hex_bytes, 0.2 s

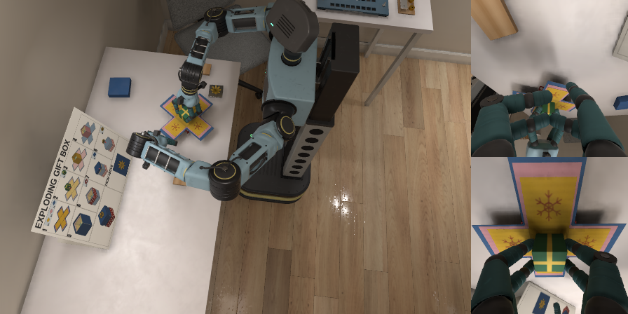R -169 1252 681, -18 96 -20, 74 0 -67, 39, tips 19 -27 131, 19 28 130, -19 27 131, -19 -28 130. L -238 1214 535, 18 88 44, -93 1 37, 22, tips 14 34 140, 19 -4 104, -19 -6 106, -19 7 106. Base. Camera 2118, 2 93 37, 100 -2 0

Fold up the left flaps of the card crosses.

800800800800800800C8C80080080080080080080080080080080080081B8658A582D6C182DC4180F823801800800800800800800800800800800800800
